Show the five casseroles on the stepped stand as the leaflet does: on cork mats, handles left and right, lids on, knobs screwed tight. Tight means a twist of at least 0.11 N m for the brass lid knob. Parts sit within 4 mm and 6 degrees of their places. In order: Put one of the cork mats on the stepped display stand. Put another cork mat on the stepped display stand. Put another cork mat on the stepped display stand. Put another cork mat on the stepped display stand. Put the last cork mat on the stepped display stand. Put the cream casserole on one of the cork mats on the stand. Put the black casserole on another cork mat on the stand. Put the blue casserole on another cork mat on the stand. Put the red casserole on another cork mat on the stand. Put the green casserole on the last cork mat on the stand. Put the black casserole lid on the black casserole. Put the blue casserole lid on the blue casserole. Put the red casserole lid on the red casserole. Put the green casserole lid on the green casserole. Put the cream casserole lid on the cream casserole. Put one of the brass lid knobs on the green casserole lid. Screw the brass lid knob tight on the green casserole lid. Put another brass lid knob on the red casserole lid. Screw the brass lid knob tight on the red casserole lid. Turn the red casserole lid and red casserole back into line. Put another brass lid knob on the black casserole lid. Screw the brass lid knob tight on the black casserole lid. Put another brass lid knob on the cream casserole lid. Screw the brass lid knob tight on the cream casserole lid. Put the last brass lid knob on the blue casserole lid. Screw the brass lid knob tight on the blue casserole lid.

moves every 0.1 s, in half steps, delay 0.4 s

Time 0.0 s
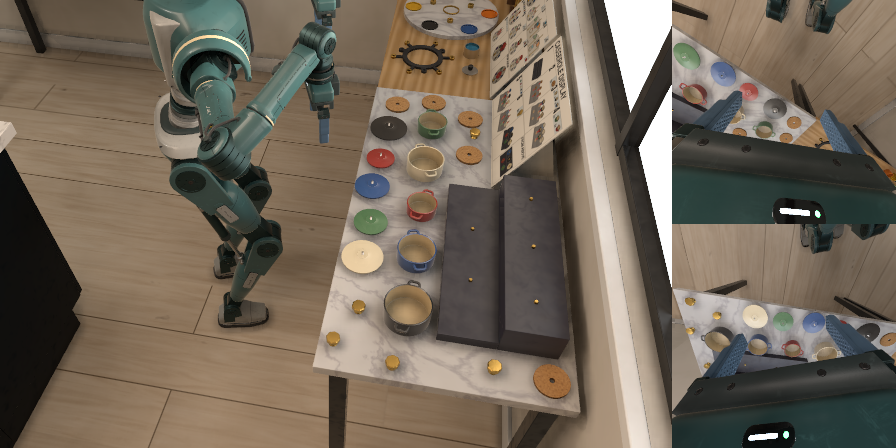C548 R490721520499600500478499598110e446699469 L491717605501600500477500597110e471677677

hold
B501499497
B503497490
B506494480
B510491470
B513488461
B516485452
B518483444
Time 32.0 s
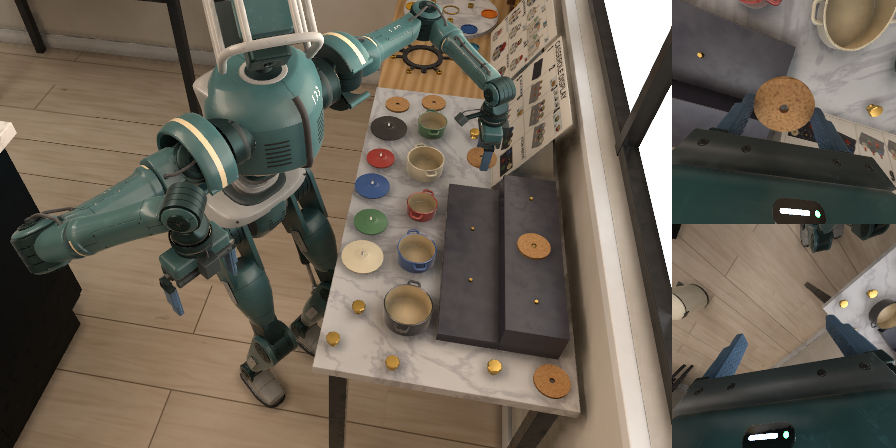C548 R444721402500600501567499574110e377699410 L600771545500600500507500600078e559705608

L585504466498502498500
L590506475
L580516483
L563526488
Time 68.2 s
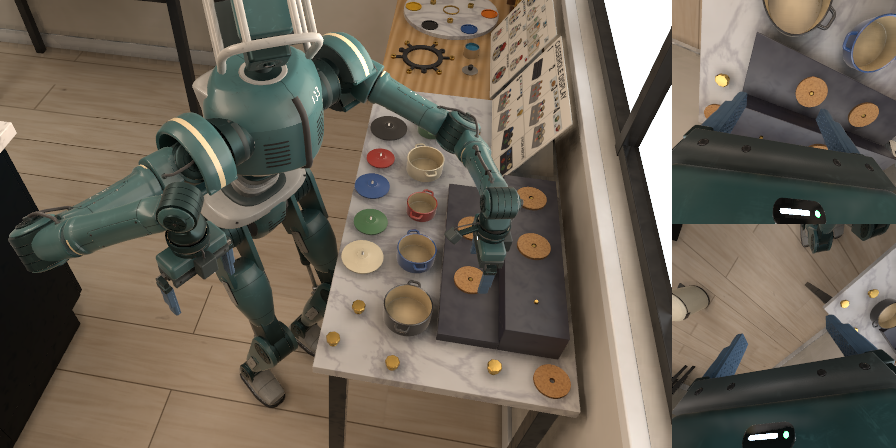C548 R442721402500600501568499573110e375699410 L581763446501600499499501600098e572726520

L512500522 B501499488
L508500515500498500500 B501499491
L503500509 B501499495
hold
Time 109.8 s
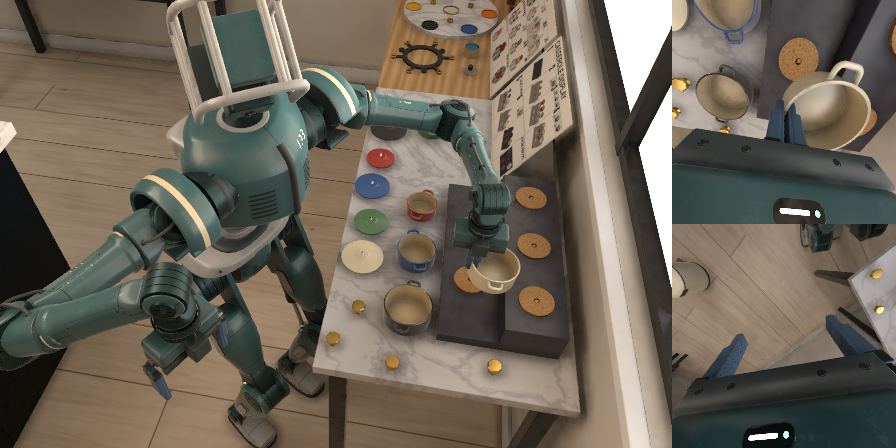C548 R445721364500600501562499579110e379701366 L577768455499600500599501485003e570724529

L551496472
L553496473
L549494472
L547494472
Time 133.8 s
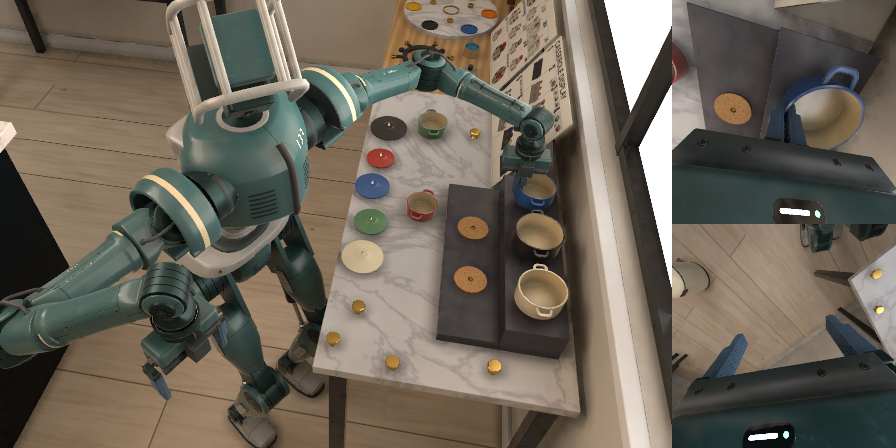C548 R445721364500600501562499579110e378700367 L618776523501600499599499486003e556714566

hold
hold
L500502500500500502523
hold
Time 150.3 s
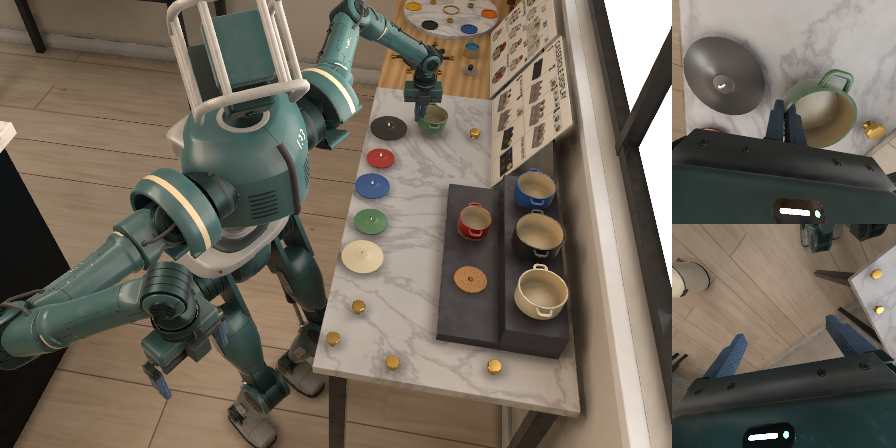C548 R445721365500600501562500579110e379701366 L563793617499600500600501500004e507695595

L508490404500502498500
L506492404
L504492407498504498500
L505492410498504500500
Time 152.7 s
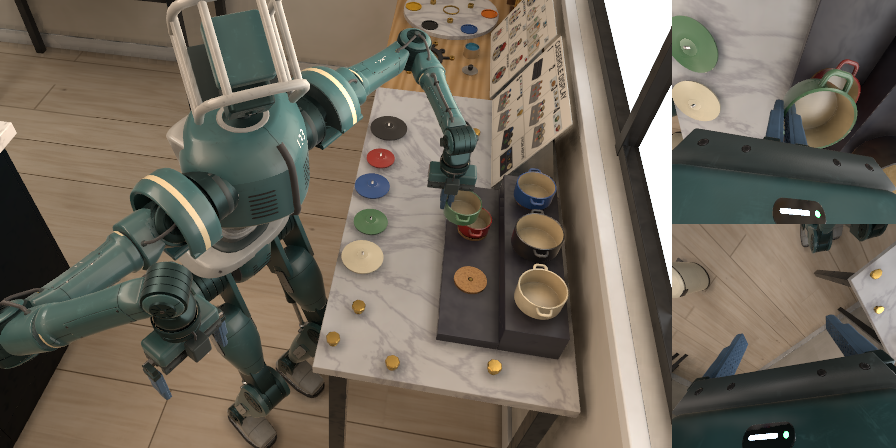C548 R445721364500600501562499579110e378700366 L569775504499600500599501489004e548708575

Re498498502 L505504414
L509520433
L512540453500502500500
L512544476
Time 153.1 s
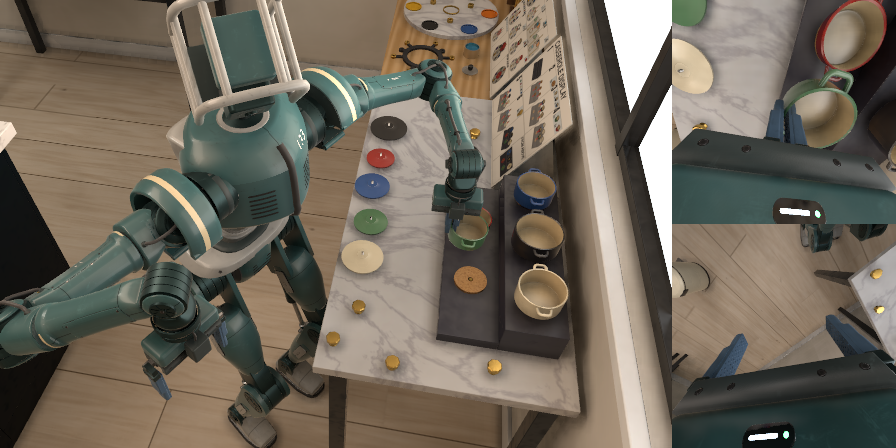C548 R445721364500600501562500579110e378701366 L570774484499600499599500487004e560719559

L510540491
L506526499
L502512500
L502504500
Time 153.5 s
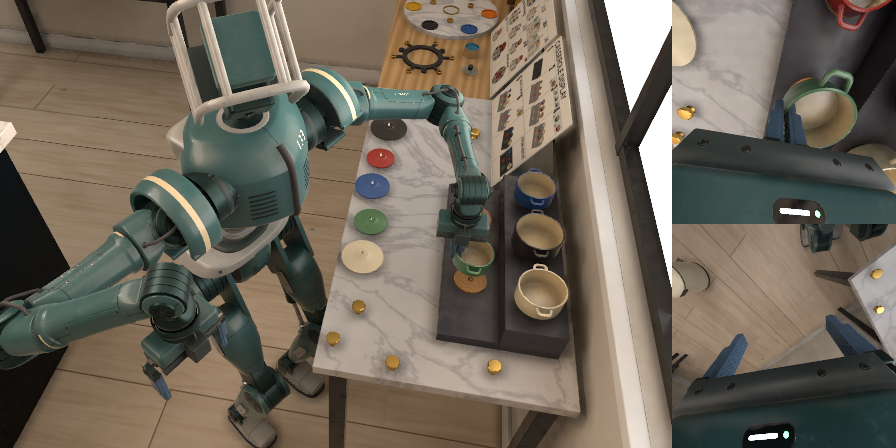C548 R445721364500600501562499579110e378700366 L572779469499600500599501486004e566726544

hold
hold
hold
L500502500500498498500
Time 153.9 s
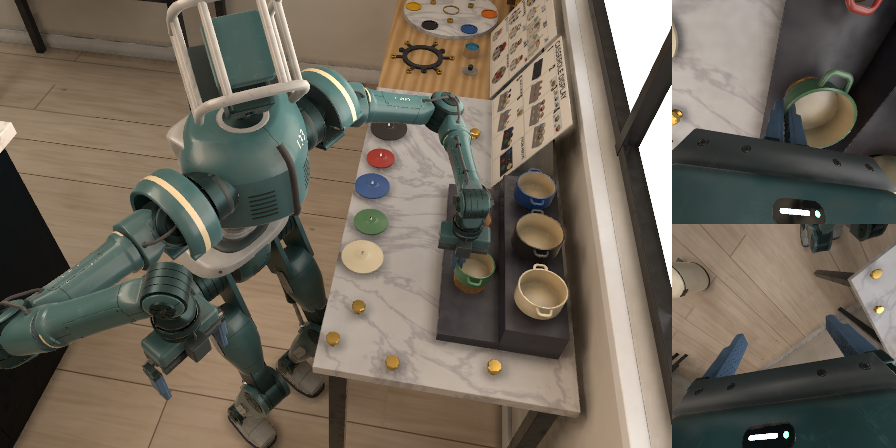C548 R445721364500600501562499579110e378701366 L573786468499600499599501486004e565728543

L502508498500494498500
L504512499
L504514499500496498500
L500514500
L498514500
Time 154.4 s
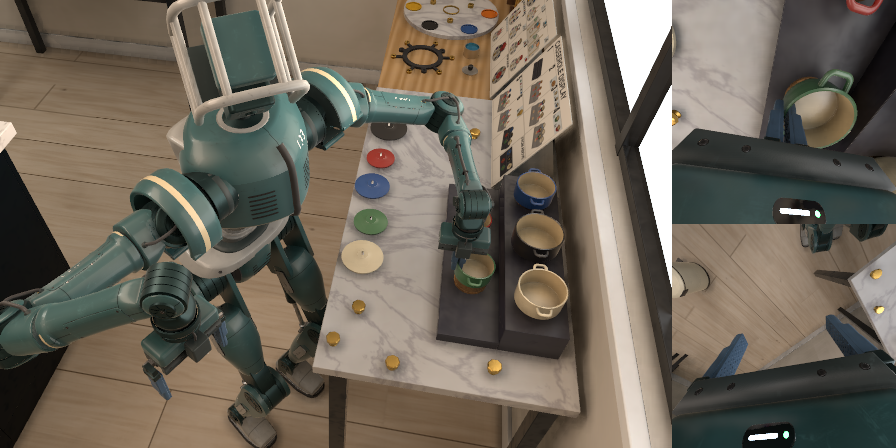C548 R445721364500600501562499579110e378701366 L574787468499600500599501486004e565728542

L500510500
L500506500
hold
hold
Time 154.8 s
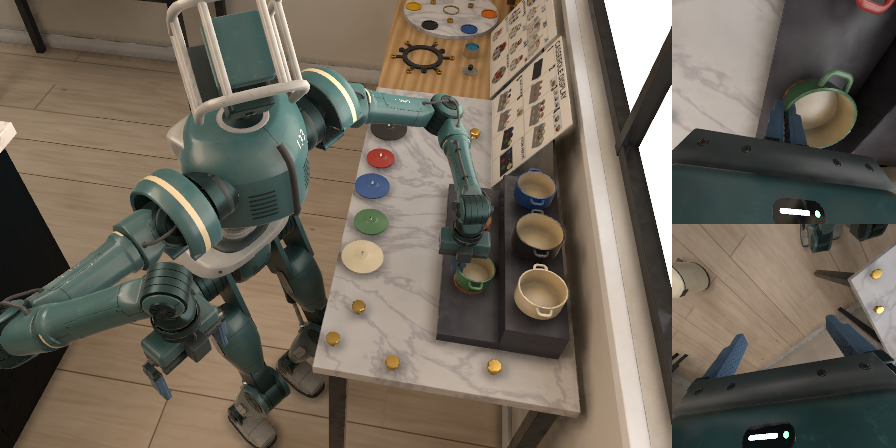C548 R445721364500600501562499579110e378701366 L574791467499600500599501489004e565730542

L500506500499500504522
hold
hold
hold
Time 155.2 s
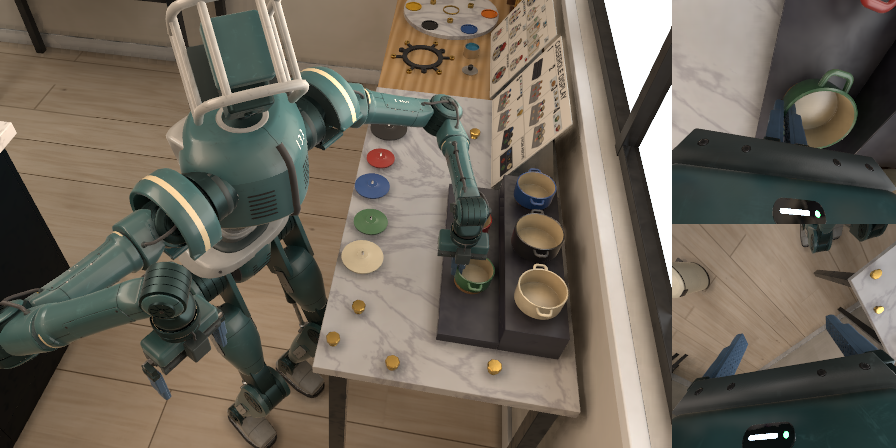C548 R445721364500600501562499579110e378700366 L574792467501600500599499490004e565730542

hold
hold
hold
hold
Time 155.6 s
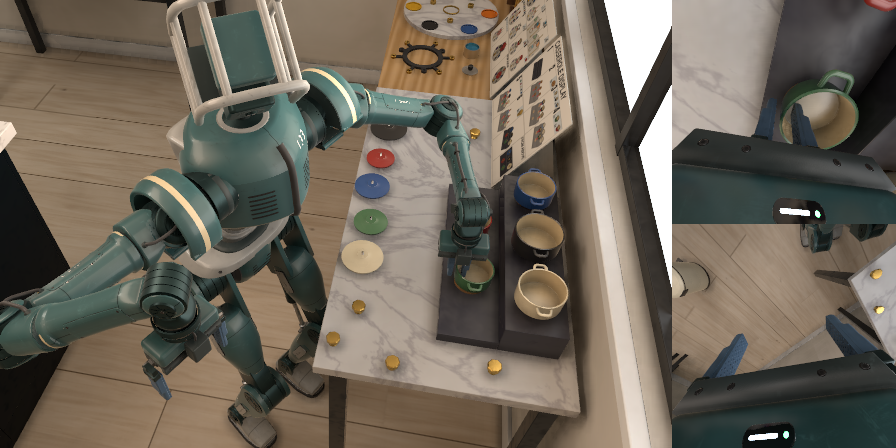C548 R445721364500600501562499579110e378701366 L574792467500600499599500490026e565731542

R500498500e500496500 L500498500e500492500
R500490500e500488500 L500490500e500486500
R500486500e500484500 L500486500e500484500
R500492500e500490500 L500492502
Re500496500 L500498500
R500498500 L500498500
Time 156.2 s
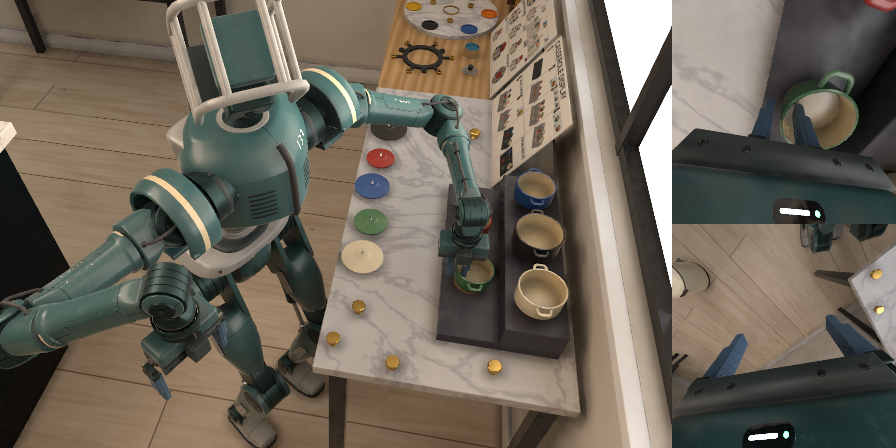C548 R445721364500600501562499579110e378700366 L574792467499600499599501490026e565730542

R500496500e500496500 L500496500
R500494500e500492502 L500494500
R500492500e500492500 L500492500
R500492500e500492500 L500492500
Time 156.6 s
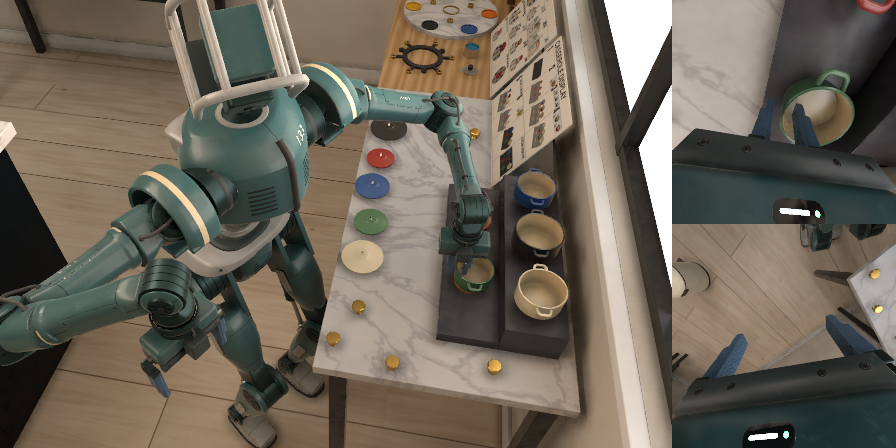C548 R445719364500600501562499579110e378698366 L574790467499600499599500490026e565728542

R500492500e500490500 L500492500
R500492500e500490500 L500492500
R500490500e500490500 L500492500
R500492500e500492500 L500492500
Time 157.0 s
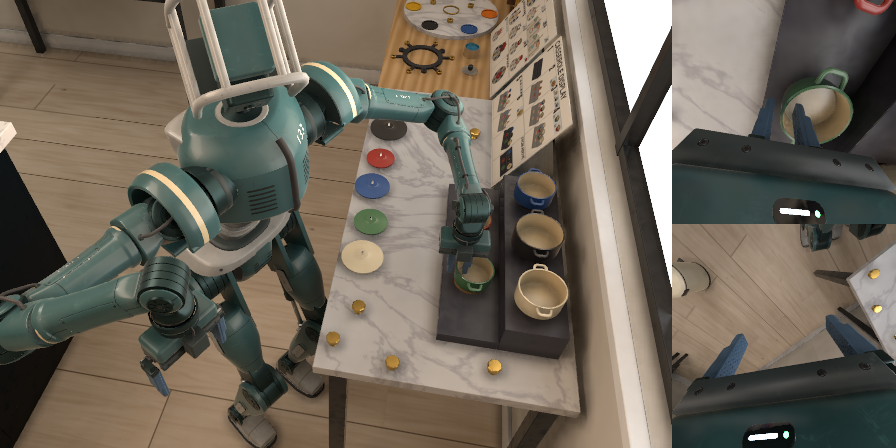C548 R445718364500600501562499579110e378697366 L574789467499600499599500490026e565727542

R500492500e500492500 L500492500
R500492500e500492500 L500490500
R500492500e500492500 L500492500
R500494500e500494500 L500494500
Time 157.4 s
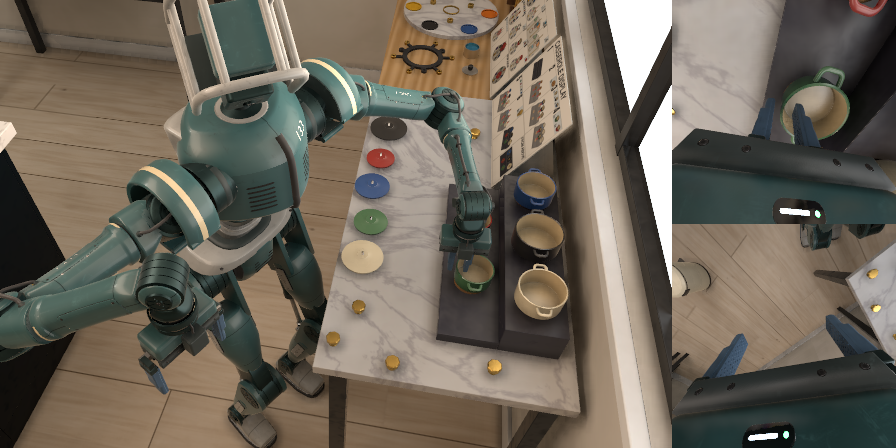C548 R445716364500600501562499579110e378695366 L574787467499600499599500490026e565725542

R500496500e500496500 L500496500
R500498500e500498500
hold
hold
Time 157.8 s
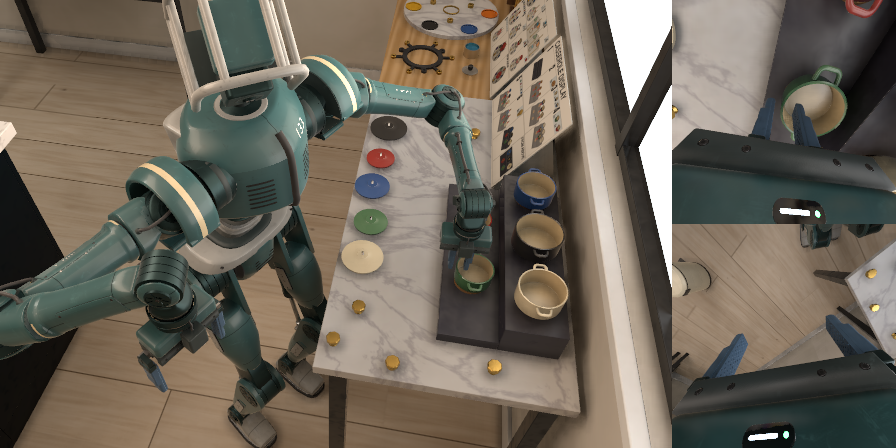C548 R445714364500600501562499579110e378693366 L574785467499600499599500490026e565723542

L498498514500498500500
L497498528500494500500
L498500546500492500500
L496502560500488500500
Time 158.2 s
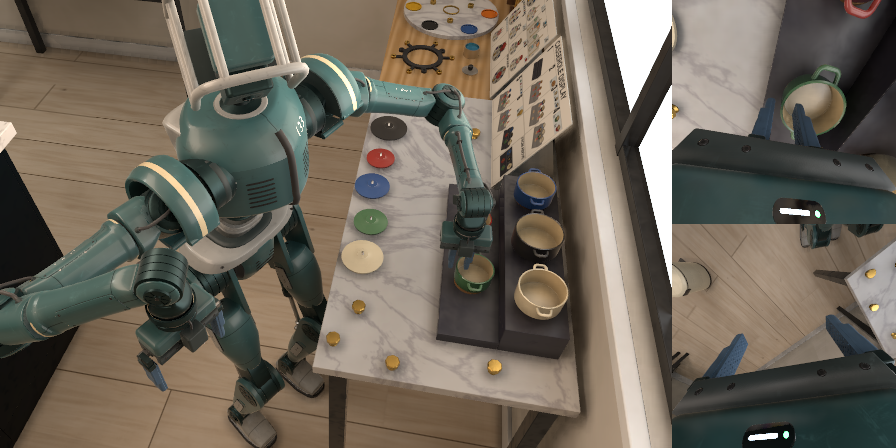C548 R445714364500600501562499579110e378693366 L574785467499600499599500490026e565722542

L493500576500484500500
L489496587500482500500
L489496591500482500500
L488498593500482502500
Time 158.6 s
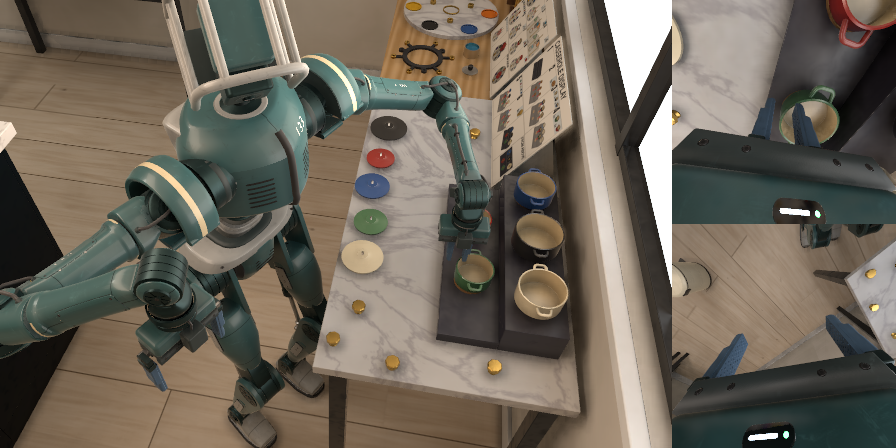C548 R445714364500600501562499579110e378693366 L574785475500600499600500494026e563721547

L490498592500480502500
L490496592500480500500
L489498591500482500500
L487500591502482500500
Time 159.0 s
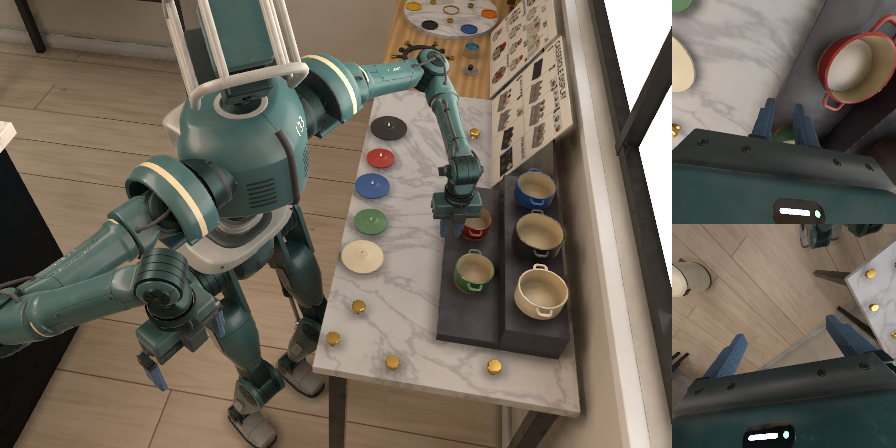C548 R445714364500600501562499579110e378693366 L572784494500600499600500508026e557713563

L487500591502482500500
L488500595500480500500
L490498594500480500500e444442529
L489498591500480502500
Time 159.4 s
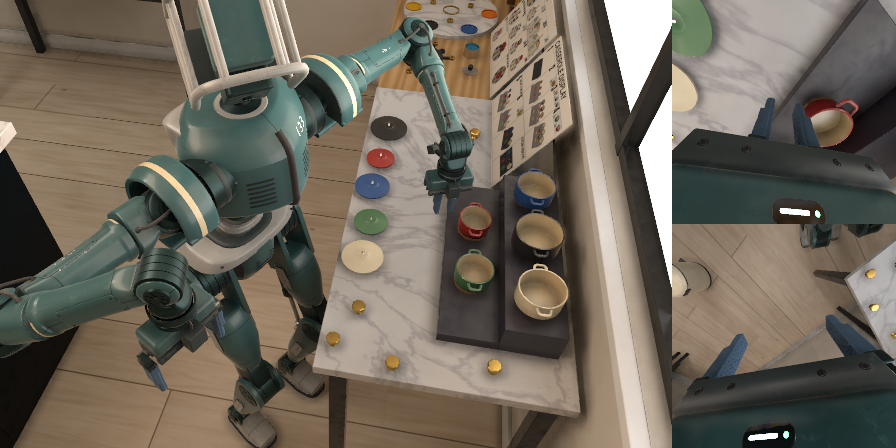C548 R445714364500600501562499579110e378693366 L569784514500600499597500522026e546700577

L487500589500480500500
L483504590500478500500
L481506590500476500500
L477506587502476500500
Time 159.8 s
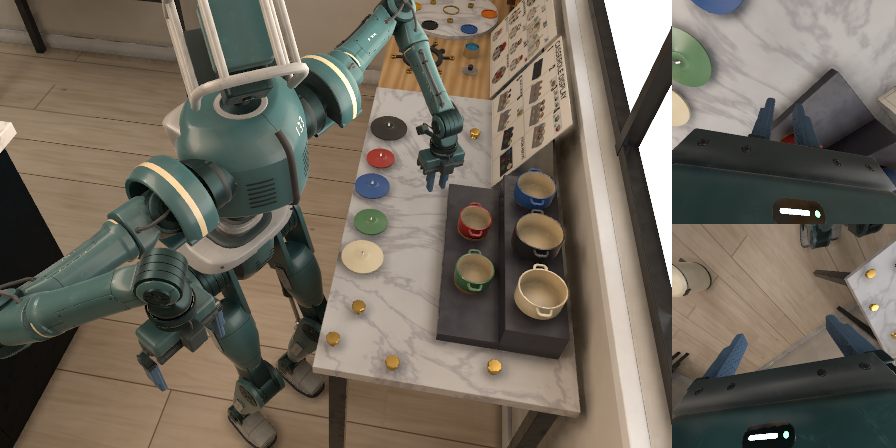C548 R445714364500600501562499579110e378693366 L567784534500600499593500537026e535686585

L473508585502474500500
L469510586500472500500e464480506
L469508588500472500500e462484508
L470506590500474500500
